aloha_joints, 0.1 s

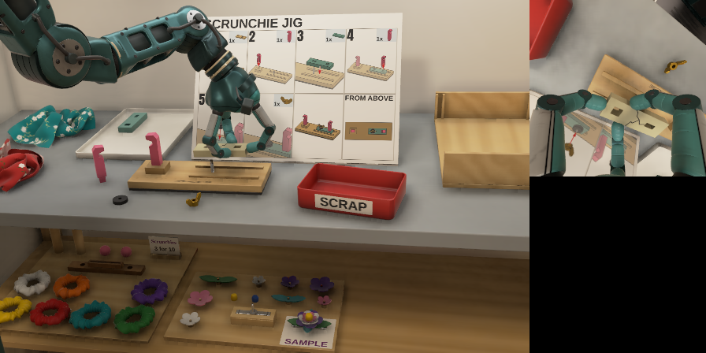R joints 25 21 72 -35 -73 -116, 467 -244 64, 1 0 -100, -10 100 0, 38, tips 0 -26 136, 24 14 136, -24 14 136. Torso joints 808. Camera -575 -635 541, 86 28 -43, 28 -96 -6
[0.431, 0.361, 1.264, -0.614, -1.282, -2.022, 0.25, 0.000, -0.026, 0.136, 0.024, 0.014, 0.136, -0.024, 0.014, 0.136, 0.808]

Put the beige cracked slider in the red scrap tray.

[0.440, 0.363, 1.269, -0.610, -1.282, -2.033, 0.15, 0.000, -0.024, 0.135, 0.018, 0.012, 0.133, -0.018, 0.012, 0.133, 0.808]
